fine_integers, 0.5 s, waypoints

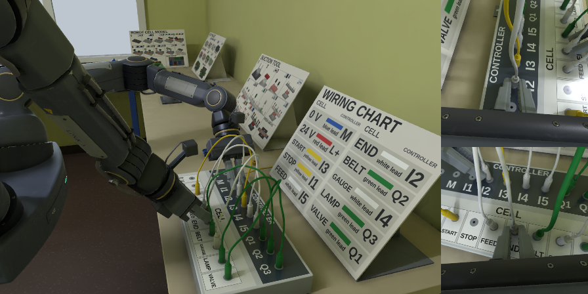R 489 -175 852, 61 20 -77, 31 -95 0, 11. L 594 -81 851, 3 -65 -76, -100 -4 0, 10. Base. Camera 388 -723 1267, 22 88 -42, 97 -25 0
48866,-17457,85236,-28217,-4433,-10289,1064,59380,-8101,85143,18573,-17758,6812,1018,0,0,0

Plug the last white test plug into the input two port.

48907,-17468,84123,-28285,-4287,-10311,0,59354,-8083,83787,18504,-17858,6731,29,-11,-34,1
